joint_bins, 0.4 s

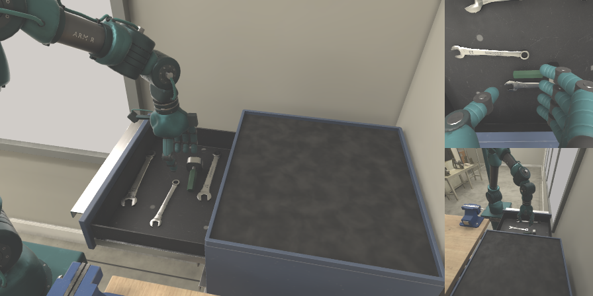R joints 36 15 117 7 44 -41, 379 -295 121, 0 -10 -99, 100 1 0, 56, tips 0 -38 145, 35 35 147, 12 36 146, -12 35 147, -35 35 147. Camera -331 -555 746, 77 15 -63, 20 -98 1

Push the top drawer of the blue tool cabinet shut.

120 119 131 119 142 142 112 128 128 128 128 128 128 128 128 128 128 128 128 128 128 128
